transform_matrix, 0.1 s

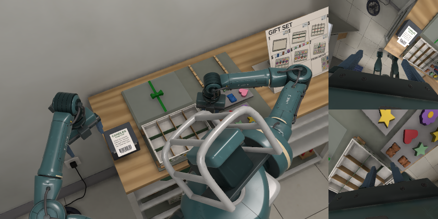R 353 -320 957, 0 0 -100, -80 -59 0, 40. L 477 158 1189, 0 0 -100, 0 -100 0, 110. Base. Camera -156 323 2147, 46 -36 -81, -69 -72 -7
right matrix: 0.593 -0.805 0.002 0.353 -0.805 -0.593 0.002 -0.320 0.000 -0.003 -1.000 0.957; gripper: 0.040
left matrix: 1.000 0.002 0.000 0.477 0.002 -1.000 -0.001 0.158 0.000 0.001 -1.000 1.189; gripper: 0.110
base: 0.000 0.000 0.000

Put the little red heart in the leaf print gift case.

right matrix: 0.529 -0.849 0.002 0.333 -0.849 -0.529 0.002 -0.365 -0.001 -0.003 -1.000 0.945; gripper: 0.051
